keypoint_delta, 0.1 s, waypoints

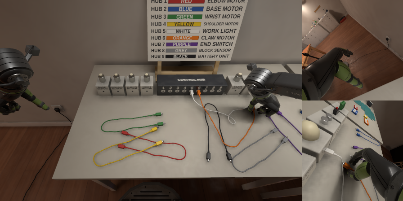R 471 532 360, 1 100 4, 99 0 -14, 22, tips 15 28 125, 24 65 125, 6 65 125, -10 40 66, -22 39 59. L -426 404 285, 0 100 3, 100 0 -1, 96, tips 15 12 123, 23 -106 124, 6 -106 125, -10 -40 66, -21 -39 60. Base. Head 0 52. Camera 551, 0 79 62, 100 0 0

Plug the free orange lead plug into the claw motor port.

R498505507496501500505501499t500500500i500500500m500500500r500500498l501500499 L499500500502499500502501500t500500500i500500500r500500500l500500500 B500500500 E498499
